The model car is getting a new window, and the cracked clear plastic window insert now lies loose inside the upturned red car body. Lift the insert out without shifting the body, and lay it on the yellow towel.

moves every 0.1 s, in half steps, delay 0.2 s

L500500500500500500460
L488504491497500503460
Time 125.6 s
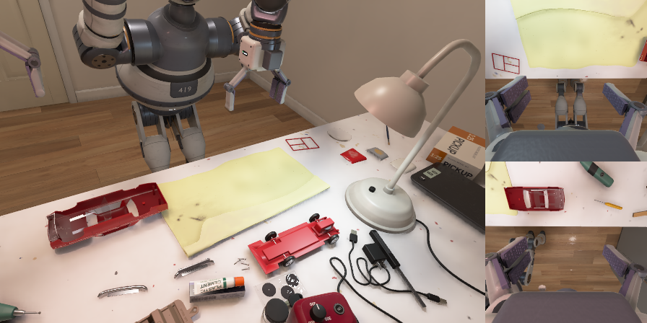C539 R416559344500600500415500447120e447511404 L519578398500600500415500447120e541512461

L471508479493500508460e509514486
L448514462487498512500e518530473
L432518446481496518500e524542462
L419522437477496522460e514540462
L411522434474498525460e500532464
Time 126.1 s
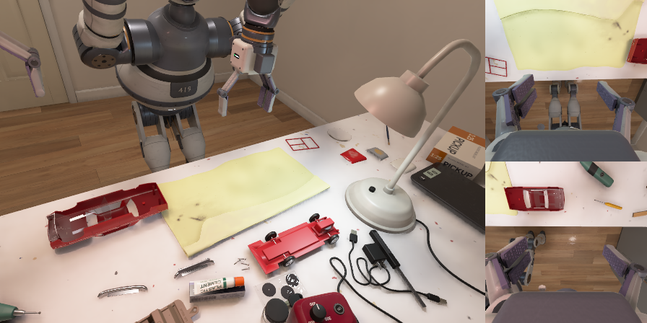C539 R416559344500600500415500447120e447511404 L512580392494600494416492446093e542514458

L409522435474498525465e488524468
L409522435474496525500e482520468
L413522435474496525500e480522467
L411524434472496524500e476524466
L411526434472498524500
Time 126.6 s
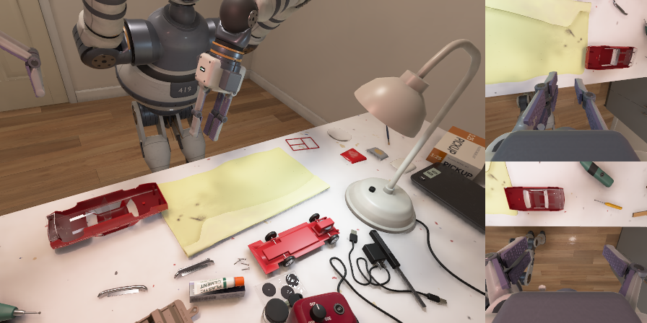C539 R416559344500600500415500447120e447511404 L490586376476594474422466448030e540522448

L409524435474498525500
L413528434477496523500
L421532437478496520500
L433536444482498515500
L447536453488498510500
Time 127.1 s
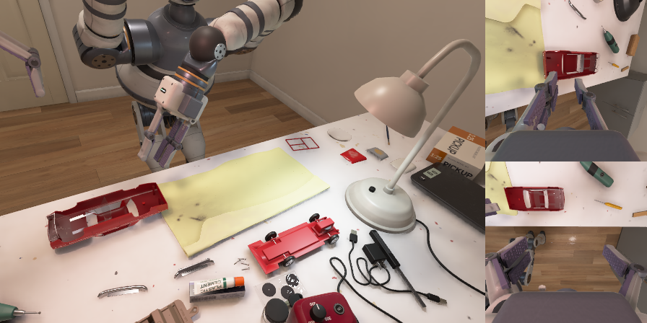C539 R416559344500600500415500447120e447511404 L468592359460580456432442455030e532530438

L462532465491498507500
L475528476
L486518484
hold
L499502496
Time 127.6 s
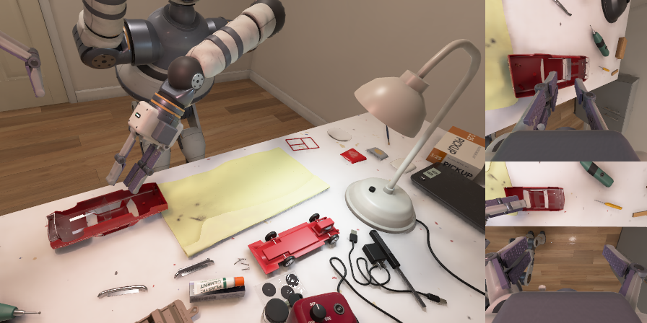C539 R416559344500600500415500447120e447511404 L457600350455574450437434459030e522538431

hold
hold
hold
Le512514496
Le522530491
Le527538491
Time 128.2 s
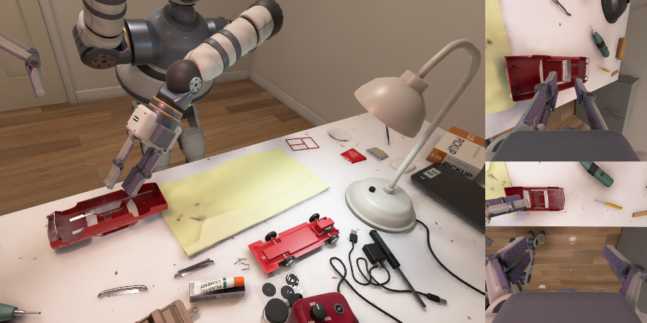C539 R416559344500600500415500447120e447511404 L457601349456574449437434460030e521539430

Le527544491
Le527550491
L498502499500500500500e520552490
L493512491e500548489
L485528482e481544487
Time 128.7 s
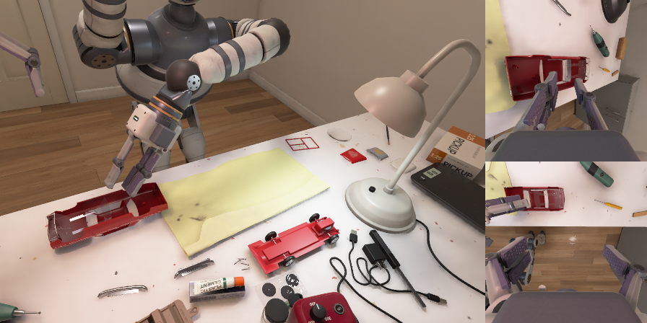C539 R416559344500600500415500447120e447511404 L457601349456574449437434460030e527549428

L479530475e467536486
L480536478
L485526482
L490518488
L494510494
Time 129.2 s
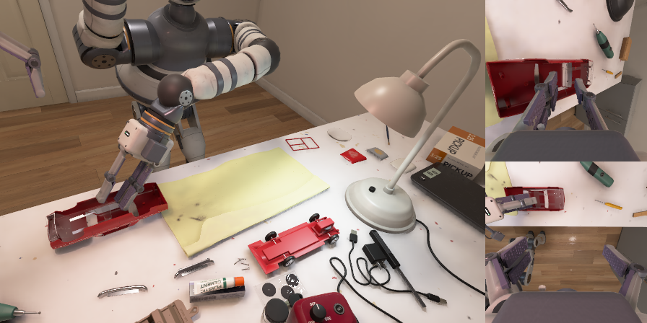C539 R416559344500600500415500447120e447511404 L453608345456574450436434459030e523560425

L497504497
hold
L500500500501498498470
hold
L500500500500500500500
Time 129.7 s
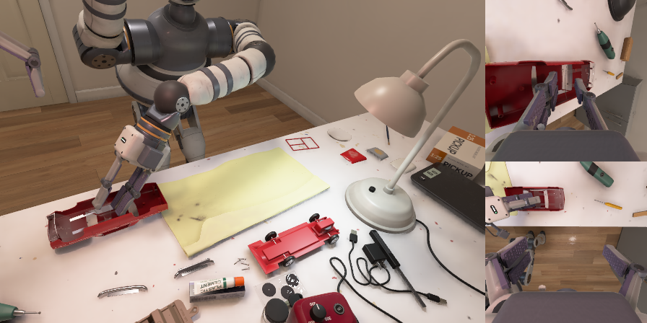C539 R416559344500600500415500447120e447511404 L452609343456574449436434459030e520561425

hold
hold
hold
hold
hold
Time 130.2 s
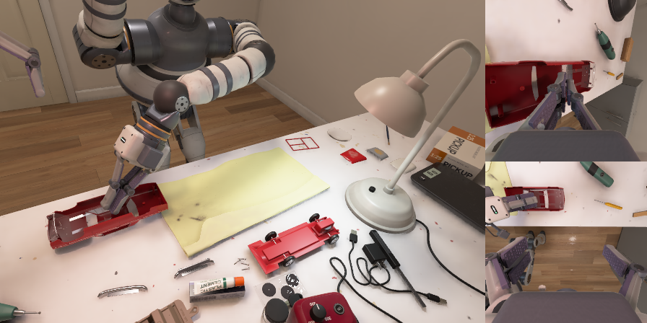C539 R416559344500600500415500447120e447511404 L452609343456574449436435459000e520561425

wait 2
L500486500
L498470499
L500454500
L500448500
L500456500
L500470500
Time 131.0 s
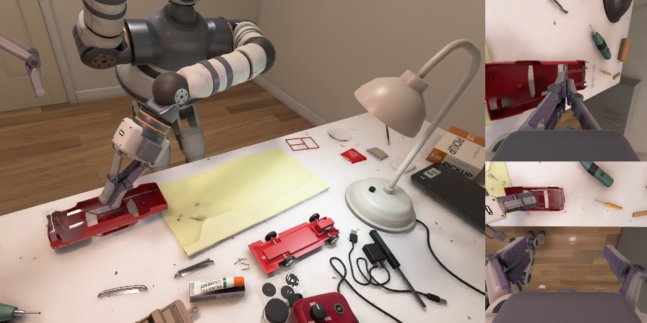C539 R416559344500600500415500447120e447511404 L452604343456574449436435459000e520558425

L500486500
L500494500
hold
hold
hold
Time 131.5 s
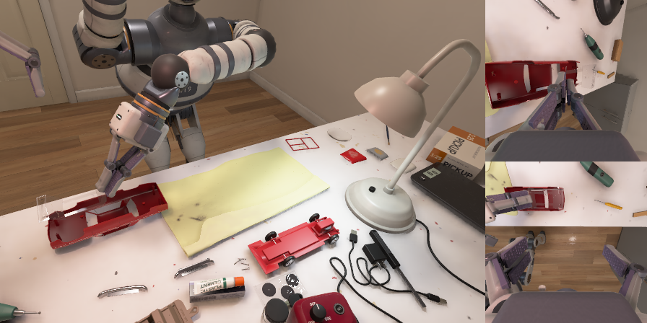C539 R416559344500600500415500447120e447511404 L452597343456574450436435459000e519555426

L522500510e530502505
L545500523
L573500539
L590502550
L601500556e610490544
L607502558e607498551
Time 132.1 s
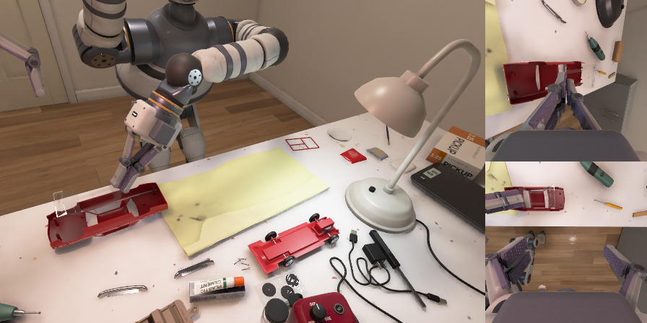C539 R416559344500600500415500447120e447510404 L460597348456574449437434460000e530553428

L607502558e599500557
L605500557e593502566
L603500556e584504569
L601504556e578510573
L601514556e571518575
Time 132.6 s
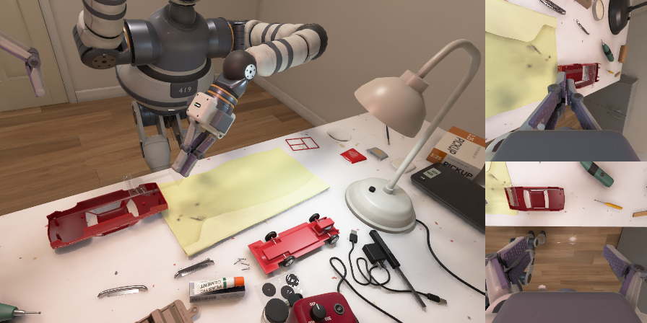C539 R416559344500600500415500447120e447511404 L486597362456574448437434460000e556551442

L594528551e561528571
L577544541e545532557
L553558530e532536541
L528560517
L514556507
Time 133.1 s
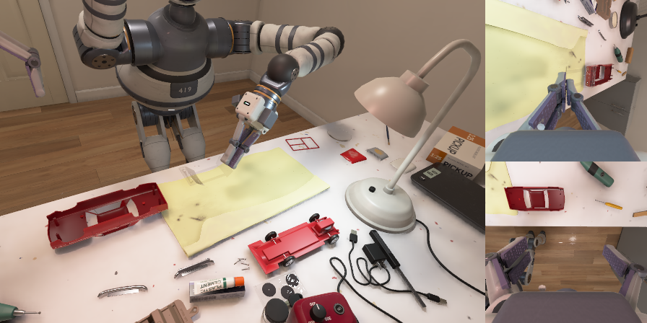C539 R416559344500600500415500447120e447511404 L509602375456574449437434460000e573557460

L504540501
L502526501
L499514502
hold
hold
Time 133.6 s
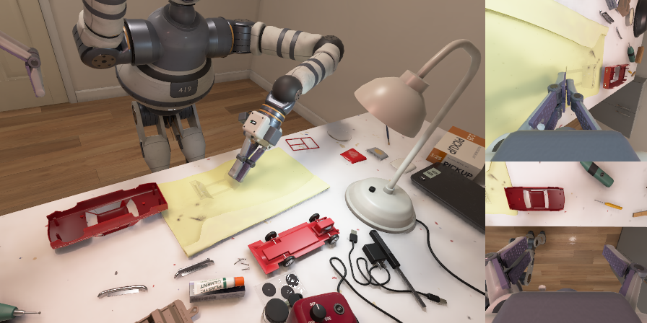C539 R416559344500600500415500447120e447511404 L513614377456574450436435459000e575562462

hold
L500500500500500500514
L500500500500500500504
hold
hold
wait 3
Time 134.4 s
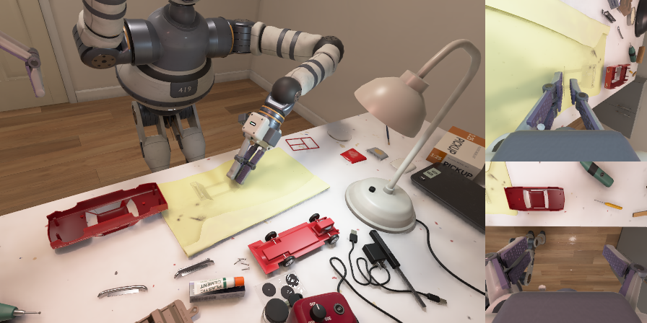C539 R416559344500600500415500447120e447511404 L513614377456574450436435459014e575562462

hold
L507486509
L515468516500500500540
L515440516500500500540
L509422510500500500540e505472517
L505416504500500500540
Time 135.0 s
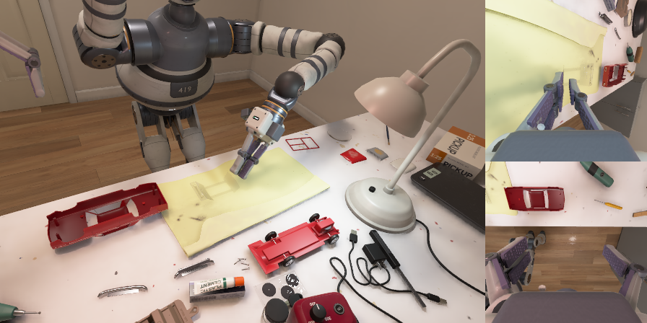C539 R416559344500600500415500447120e447511404 L515610379456574449436435459010e576561464

L501426503500500500540
L500442500500502500540
L498464499502502501540
L499482497502500501540
L500494500500500500540
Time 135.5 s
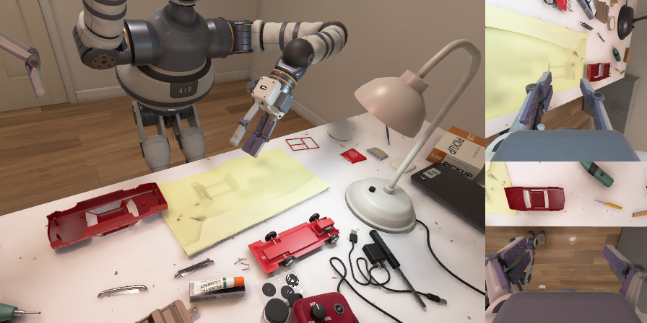C539 R416559344500600500415500447120e447511404 L516593380456574449436435459050e576553467

L500500500500500500540
L500500500500500500533
L500500500
hold
hold
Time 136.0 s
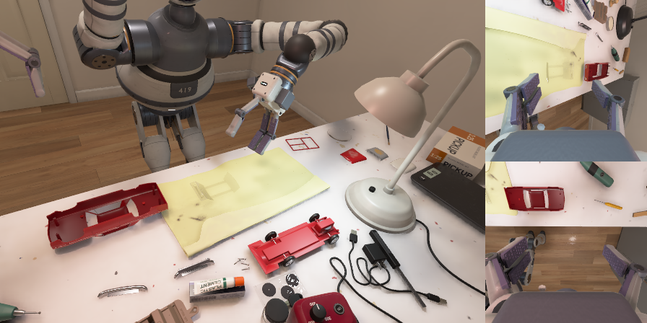C539 R416559344500600500415500447120e447511404 L516591380456574450436435459090e576552467

hold
hold
hold
hold
hold
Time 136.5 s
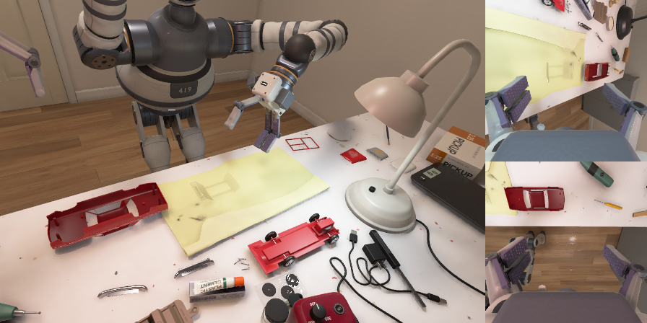C539 R416559344500600500415500447120e447511404 L516591380456574450436435459120e576552467

hold
hold
hold
hold
hold
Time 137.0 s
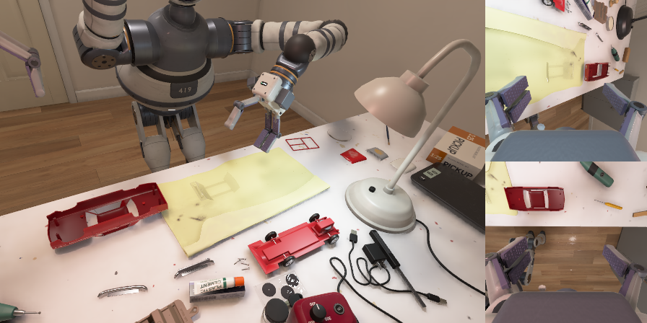C539 R416559344500600500415500447120e447511404 L516591380456574450436435459120e576552467

done
